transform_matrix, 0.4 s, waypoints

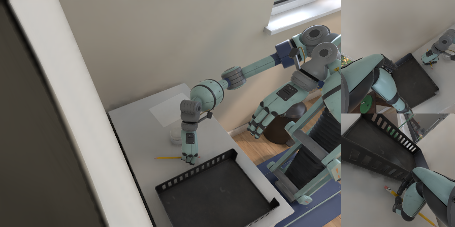R 684 -155 24, 15 -6 -99, 41 91 1, 0, tips 17 37 106, 19 54 108, 7 44 67, -10 42 59. L 504 -3 314, 0 0 -100, -100 0 0, 96, tips 15 12 123, 21 -106 124, 4 -106 125, -13 -107 122. Camera 917 274 844, -25 -62 -74, -89 44 -7
right matrix: -0.898 0.413 0.152 0.684 0.408 0.911 -0.062 -0.155 -0.164 0.006 -0.987 0.024; gripper: 0.000; thumb: 0.017 0.037 0.106; index: 0.019 0.054 0.108; middle: 0.007 0.044 0.067; ring: -0.010 0.042 0.059
left matrix: 0.001 -1.000 -0.001 0.504 -1.000 -0.001 0.002 -0.003 -0.002 0.001 -1.000 0.314; gripper: 0.096; thumb: 0.015 0.012 0.123; index: 0.021 -0.106 0.124; middle: 0.004 -0.106 0.125; ring: -0.013 -0.107 0.122

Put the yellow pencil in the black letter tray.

right matrix: -0.898 0.413 0.152 0.684 0.408 0.911 -0.062 -0.147 -0.164 0.006 -0.986 0.103; thumb: 0.018 0.039 0.105; index: 0.019 0.053 0.107; middle: 0.007 0.044 0.068
left matrix: 0.001 -1.000 0.000 0.504 -1.000 -0.001 0.001 -0.003 -0.001 0.000 -1.000 0.314
